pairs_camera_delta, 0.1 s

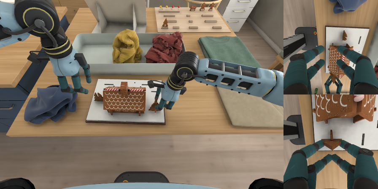R 83 38 568, -23 55 81, 3 -82 57, 28, tips 19 -20 131, 19 25 131, -19 9 129, -19 -3 129. L -200 -31 436, 0 57 82, 0 -82 57, 28, tips 19 22 131, 19 -22 131, -19 -22 131, -19 22 131. Base. Head 0 55. Camera 580, 0 -57 -82

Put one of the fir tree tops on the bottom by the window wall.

R: position x=+0 y=+3 z=+4 grip=-15 thumb thumb_x=+0 thumb_y=+7 thumb_z=-2 index index_x=+0 index_y=-14 index_z=-4 middle middle_x=+0 middle_y=-9 middle_z=-4 ring ring_x=+0 ring_y=+8 ring_z=-4 | L: position x=+0 y=+0 z=+0 grip=+1 thumb thumb_x=+0 thumb_y=+1 thumb_z=+1 index index_x=+0 index_y=+0 index_z=+0 middle middle_x=+0 middle_y=+0 middle_z=+0 ring ring_x=+0 ring_y=+0 ring_z=+0 | base forward=+0 left=+0 turn_left=+0.0
